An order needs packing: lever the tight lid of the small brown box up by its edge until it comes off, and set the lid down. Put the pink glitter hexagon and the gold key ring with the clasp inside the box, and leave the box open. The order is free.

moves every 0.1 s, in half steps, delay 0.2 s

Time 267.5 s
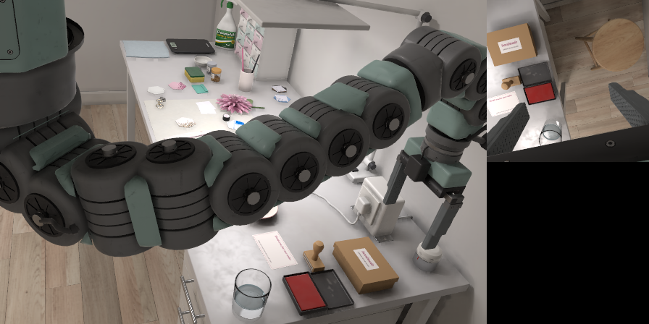C534 R596630409500600500533500406110e550564381

hold
R500506500
R500520500e500518500
R500536498e500534500
R498546498e498546500
R500548500e500548500
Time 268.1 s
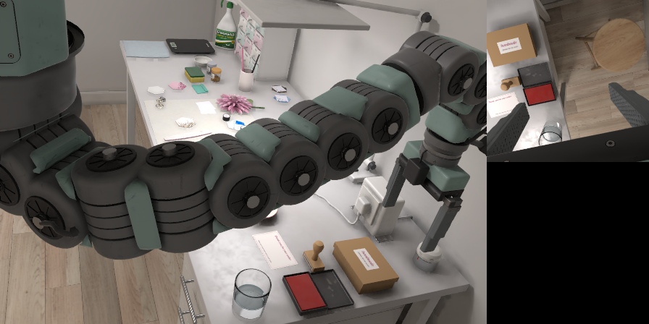C534 R596632409500600500533500406110e550565381

R500544500e500544500
R500532500e500536500
hold
hold
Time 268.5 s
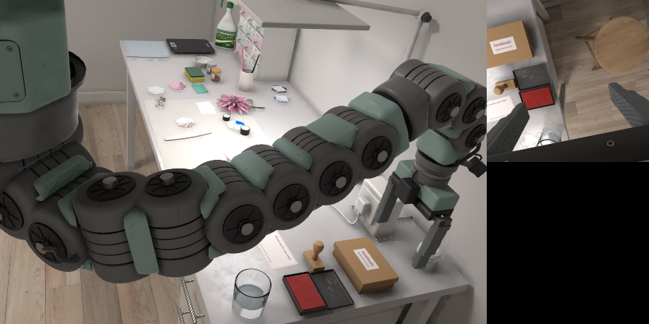C534 R596643409500600500533500405110e550575381

hold
hold
hold
B501501500
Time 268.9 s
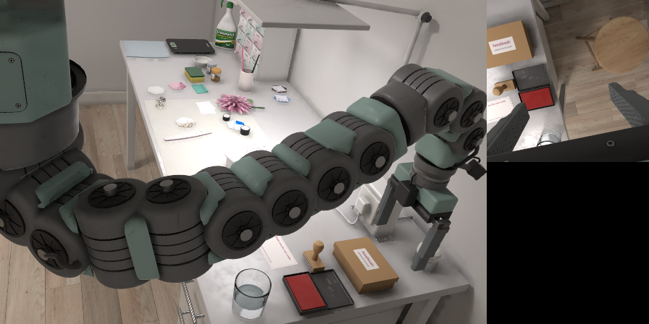C534 R596644409500600500533500406110e550577381

B505507500
B513518500
B522530501
B529539501
B532544501
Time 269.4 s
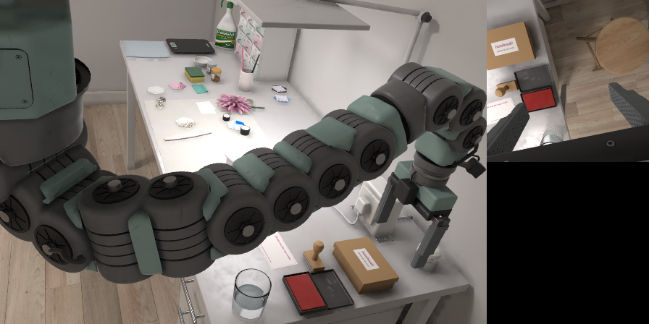C534 R597644412500600500533500405110e551577385

B531543501
B527537500
B517528500
B505516500
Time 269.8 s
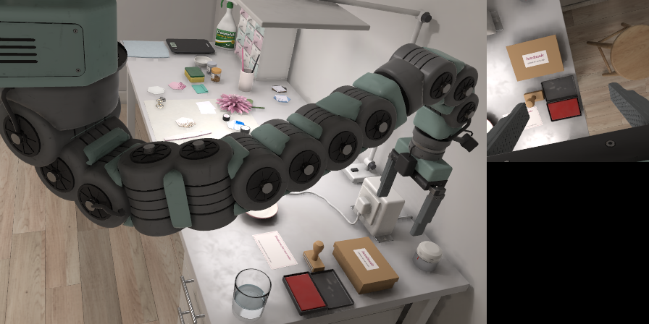C534 R604644435500600500533500406110e558577407

hold
hold
hold
hold
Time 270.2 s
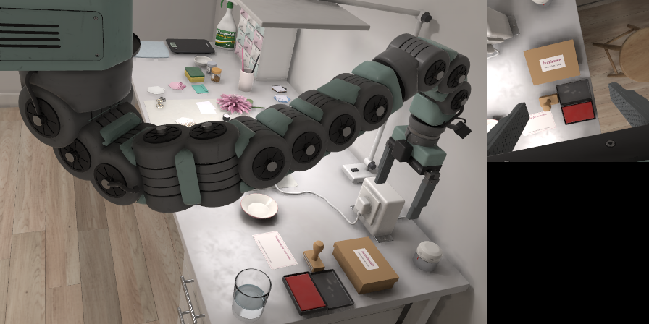C534 R605644444500600500533500406110e559577417

hold
hold
R496518511500512500500
R493536522498528502500
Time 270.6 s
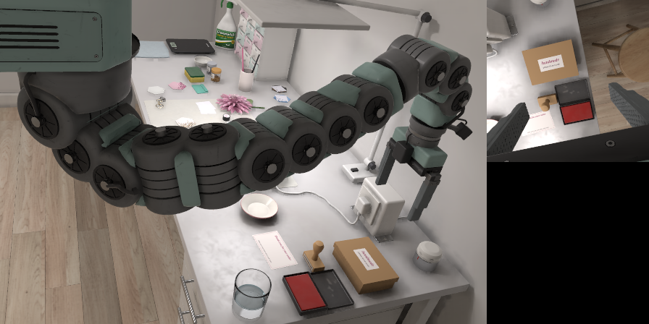C534 R605644444500600500533500406110e559577416

R492552526498542502500
R496558530500552500500
R498564529500558500500
R497568531500562500500
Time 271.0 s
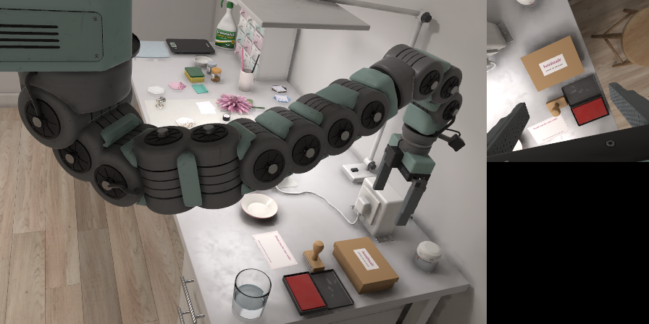C534 R604653448499600499510499401110e559581419

R496570530500562498500
R494570530500562498500
R494566530500560498500
R496566528500560498500
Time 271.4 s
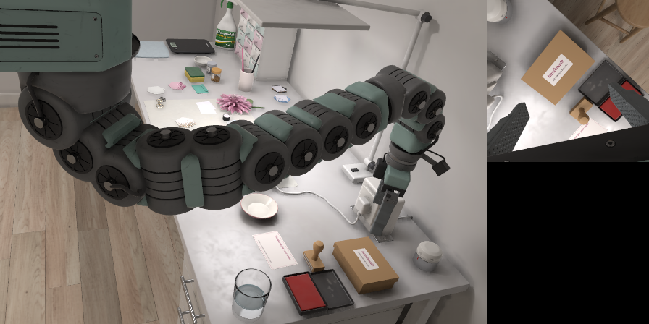C534 R603667454498600499465499406110e559588425

R494566528499560496500
R496566530501562496500
R494566526501560496500e493562514
R495560526501556496500
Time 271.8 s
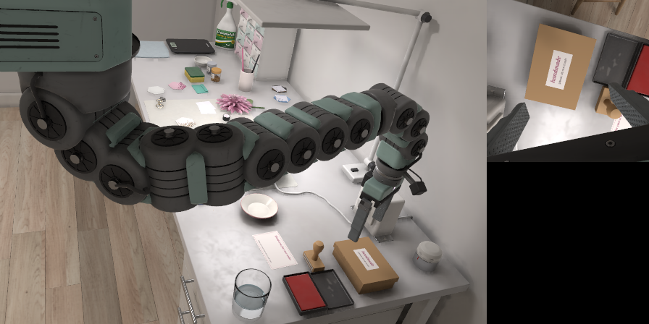C534 R602682460498600499428498431110e559594430

R493552522502546498500
R500536516500534498500
R499520506500518498500
R499508504502506498500
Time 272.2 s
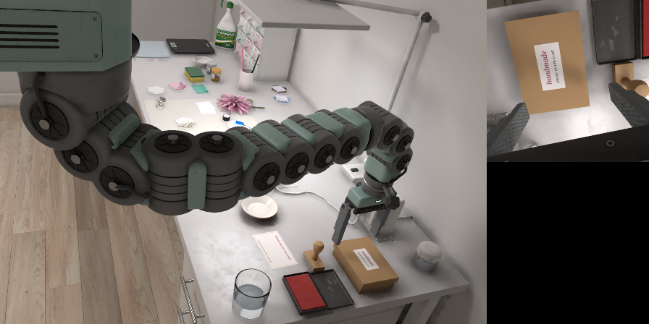C534 R601694465499600500407499462110e558604434

R502500500
hold
hold
hold
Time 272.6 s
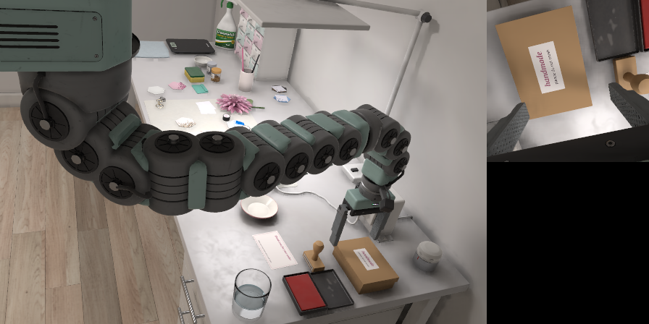C534 R601695465500600500405500468110e558605435

R512510510
R524520515
R520524516
R512524508
R507522505
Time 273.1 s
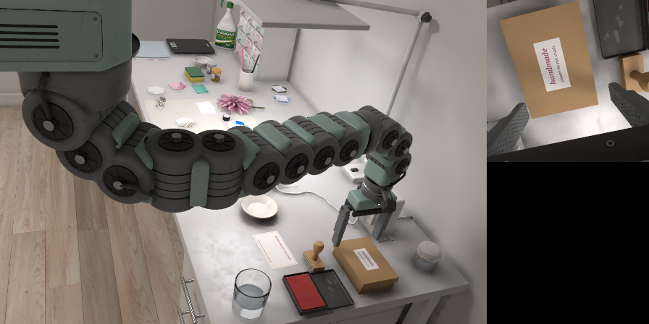C534 R604697467500600501406500467110e560608438

R504520501
R500520500
R500520498500500498489
R500514500
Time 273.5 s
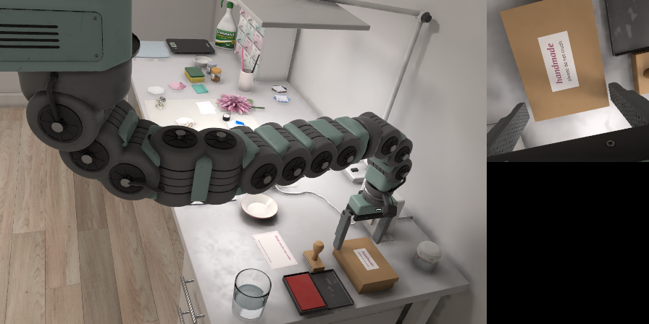C534 R605702469500600500406500467110e561612440

R500508500
hold
hold
hold
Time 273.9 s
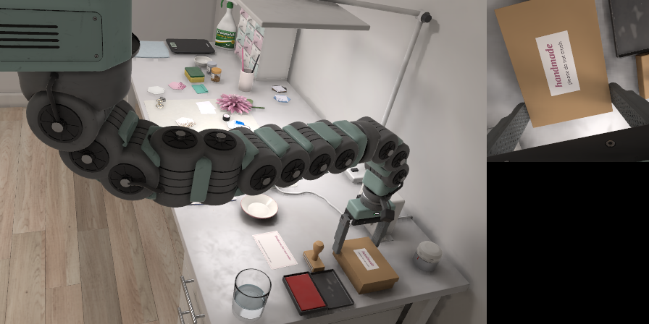C534 R605705468501600500406501467105e560614441

R498502500500500500493
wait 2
R498496498505500503504
R498492498510500506500
R500488498514500507500
R500486500516500507500
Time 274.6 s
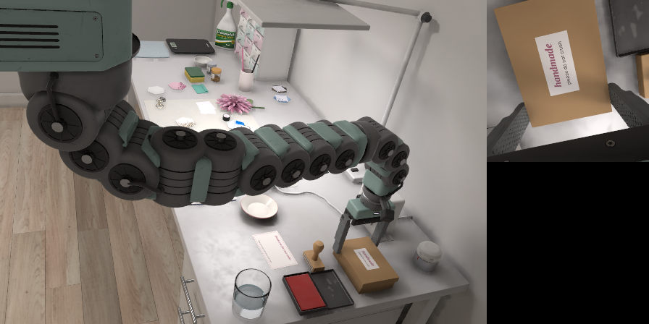C534 R605705469500600500406500467105e560614440

R500486500515500505500
R500484500513500505500
R500478500511500504500
R504470499507500503500
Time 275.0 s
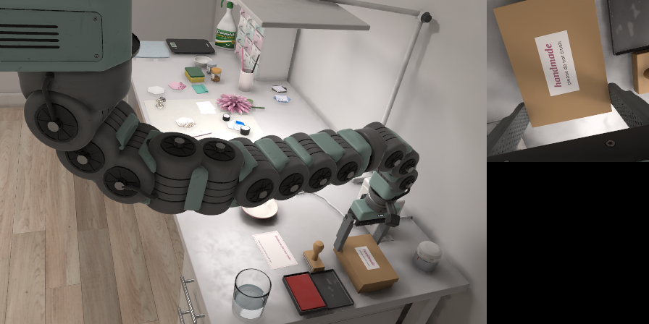C534 R605702468496599511406500467105e561616433

R502466498498500500500
R500464500494500499500
R500476500
hold
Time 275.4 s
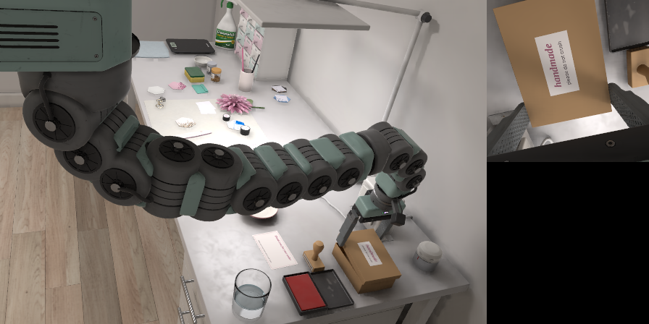C534 R605696468495599515406500467105e562615430

hold
hold
R486500521498500498500
R469500544495500497500
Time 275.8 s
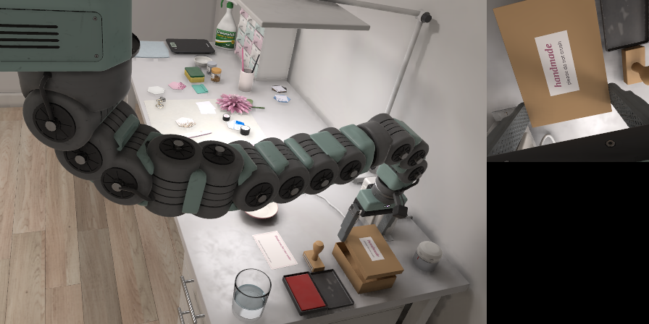C534 R605693468495599513406499467105e562613431

R454502568493500497500e468494550
R446504580493500497500e468492560
R440502587491500496500e465490571
R435504586491500496500e463492574
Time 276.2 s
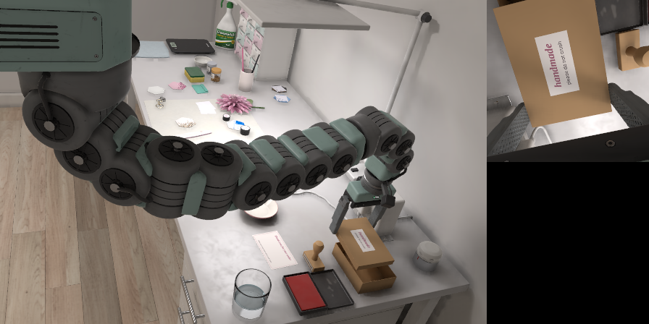C534 R599693476496599510406500467105e558612438

R438504588491500496500e465492580
R443508583493500497500e466492577
R452520570493500497500e470502568
R466534551495500497500e475514553
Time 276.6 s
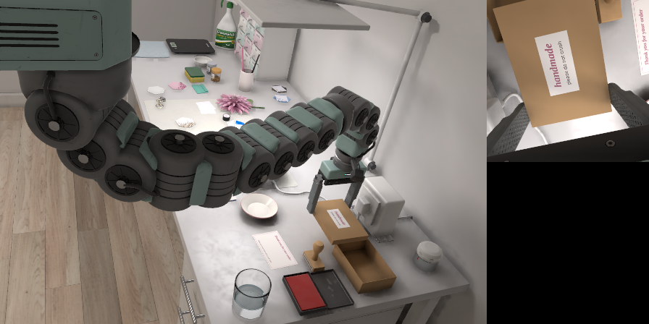C534 R587694495499600504405500467105e550611454

R479550527e487526532
R492554510
R498552500
R500542500
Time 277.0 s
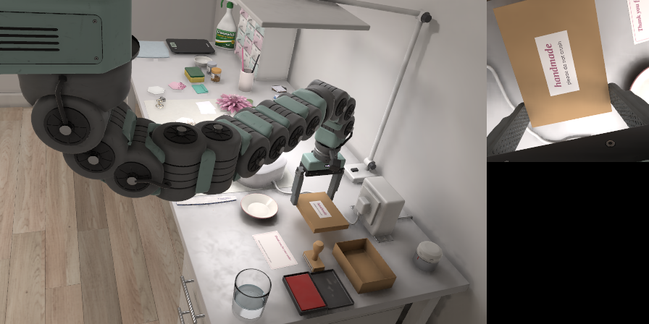C534 R579701507500600500406500467105e545613466

R504528501
R502518502500500498514
R500510500
hold
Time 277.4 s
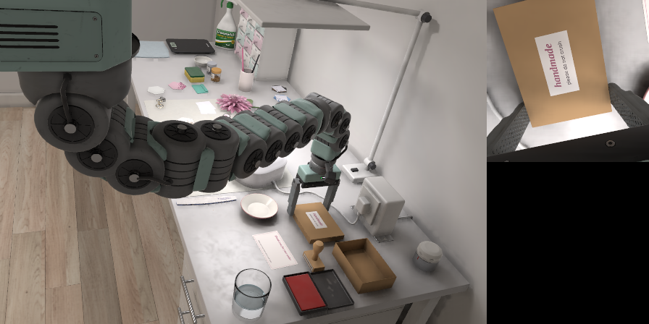C534 R579710507500600500406500467105e545619467

hold
hold
hold
hold
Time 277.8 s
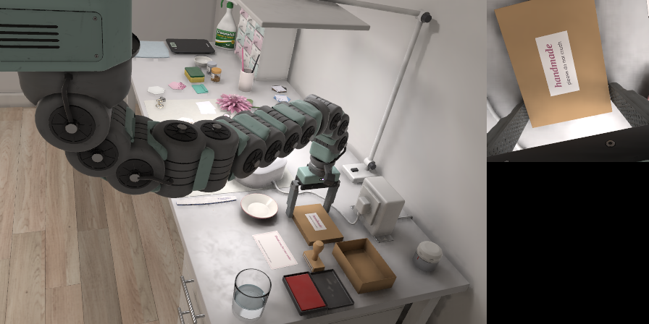C534 R579712507500600500406500467110e544619468

hold
R500480498
R500460498500496502474
R501456494500478502500
R498464492500460502500
R496472493500448500500
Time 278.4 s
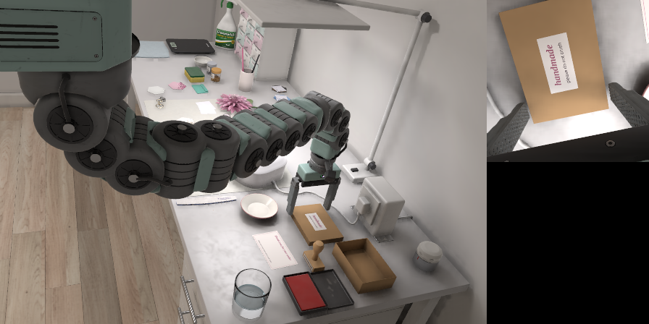C534 R579707507500600500406500466110e545616467

R496478493500444500500
R496482491500446502500
R498484490500450502500
R499488494500458500500
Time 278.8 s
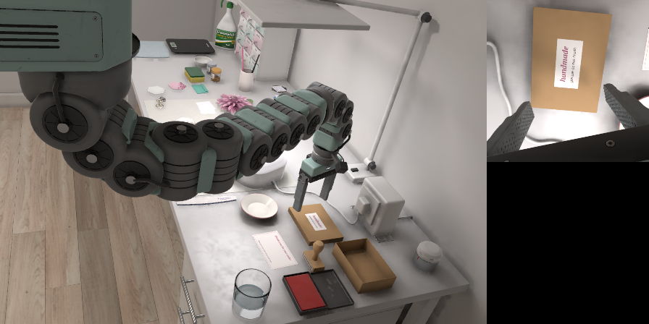C534 R578701505501600500424501435093e545611464

R497492497500470500500
R499496496
R502498498498496500500
hold
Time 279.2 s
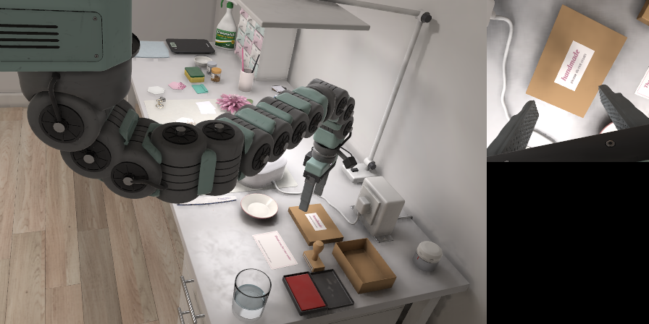C534 R578698504500600500447501415084e545609462

hold
hold
hold
B497501500
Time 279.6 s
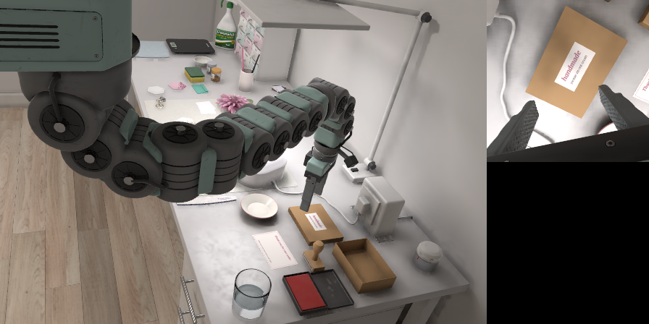C534 R578698503500600500449500414084e545609462

B490505500
B480511500
B469517501
B460522501
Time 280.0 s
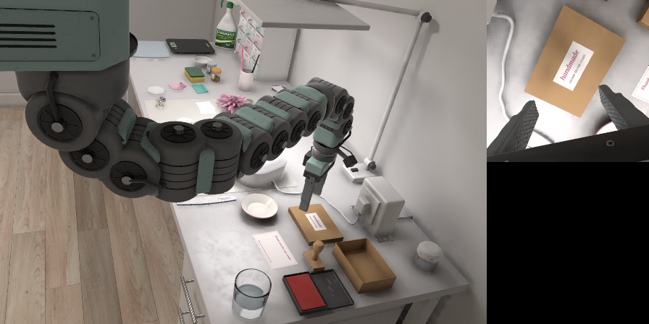C534 R576698503500600500449500414084e543609462

B453526501
R498500500 B448529501
B446530501
B445531501
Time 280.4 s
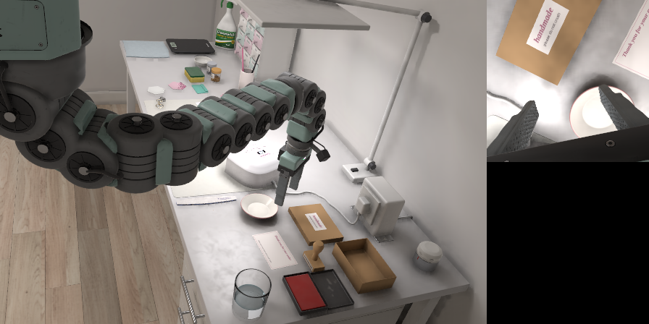C534 R557698507500600500449500414084e524609466

B446530501
B449528501
B455525501
B462521501
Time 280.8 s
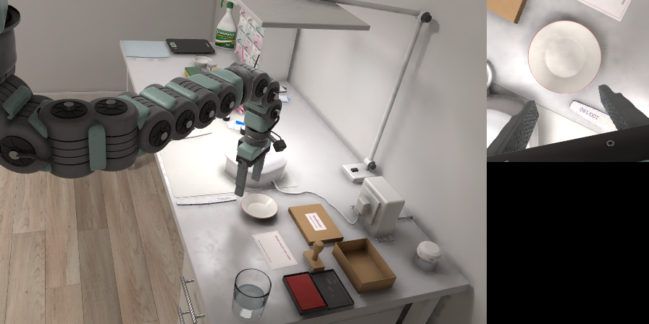C534 R532698512500600500449500414084e496609471

B471516501
B481510500
B492504500
B499503500
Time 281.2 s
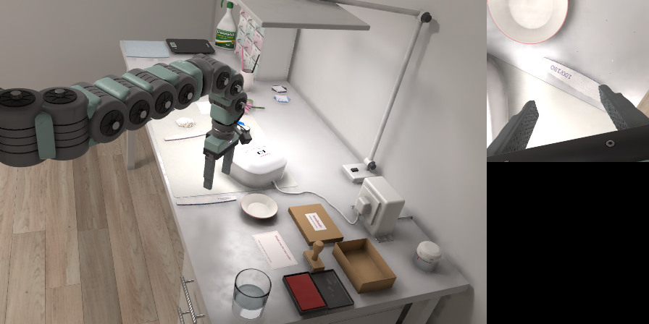C534 R510698516500600500449500414084e476608474

B502507500
B502514500
B502520501
B502526501
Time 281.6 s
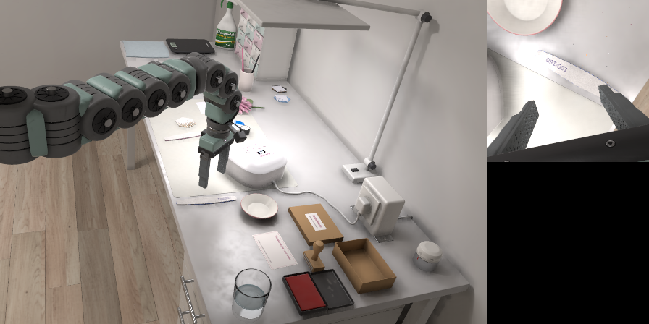C534 R507698517500600500449500414084e474609476

B502532500
B503538500
B504543500
B504547501
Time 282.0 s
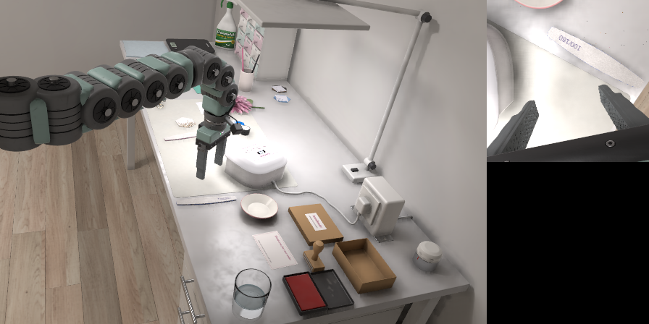C534 R504698526500600500450500414084e471609487

B504551501
B505556501
B506560500
B506563500
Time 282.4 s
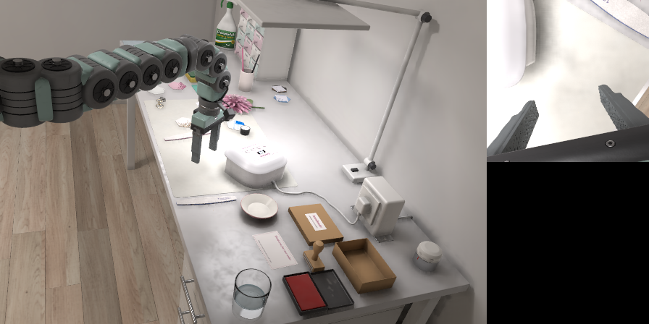C534 R498698549500600500450500414084e466609507

B506565501
B506567501
B506569501
B506571501
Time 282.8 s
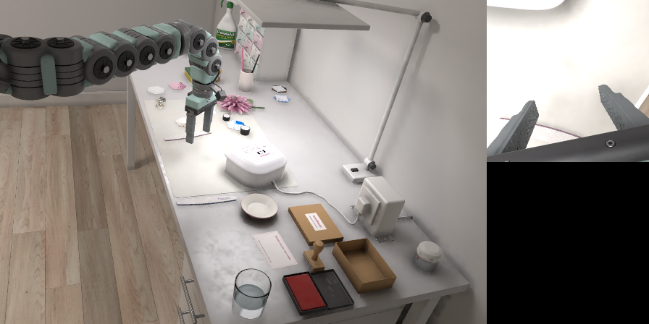C534 R491698576500600500450500413084e458609534

B506571501
B507571500
B507571500
B506571501
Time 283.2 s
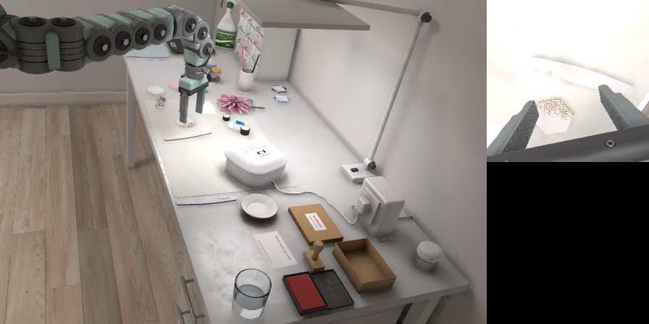C534 R482698607500600500450500413084e450609565

B506569501
B506566501
B506564501
B505561501
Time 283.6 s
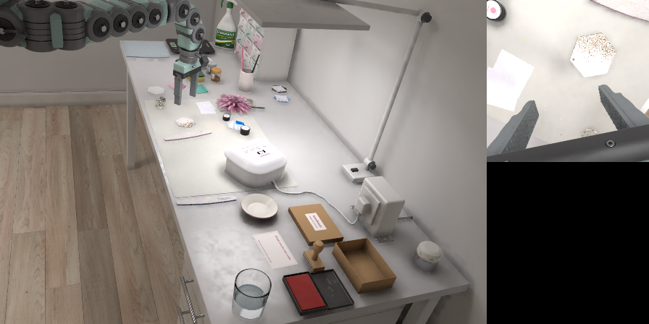C534 R474698638500600500450500413084e442609596

B505558500
B505554500
B505550501
B504545501
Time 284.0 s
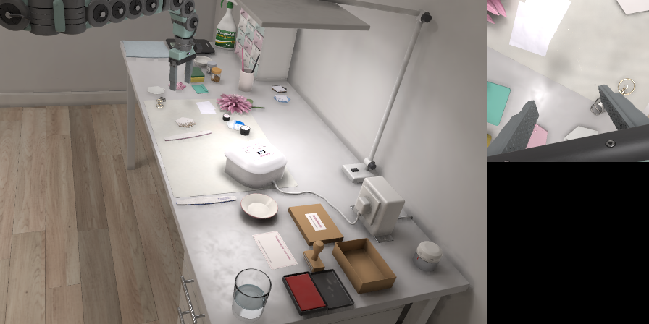C534 R467698662500600500450500413084e434609622

B504539500
B503534500
B502529500
B502523500
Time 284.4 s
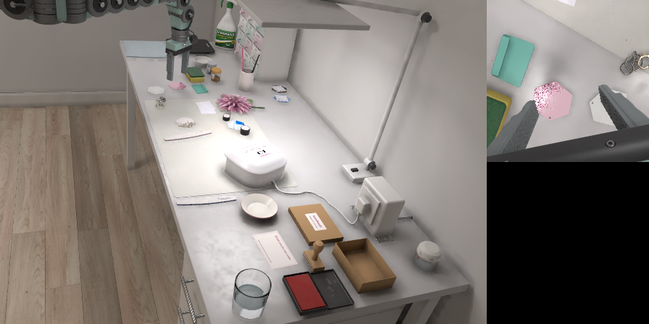C534 R461698685500600500451500413084e429609642

B502517501
R502500498 B501511501
B500505500
hold
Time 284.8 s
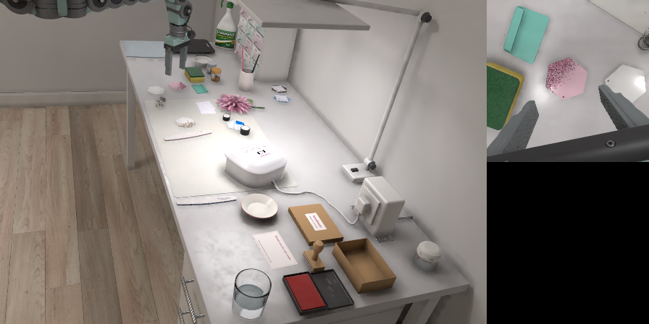C534 R458698694500600500451500413084e426609653

hold
hold
hold
R505510495500516500500
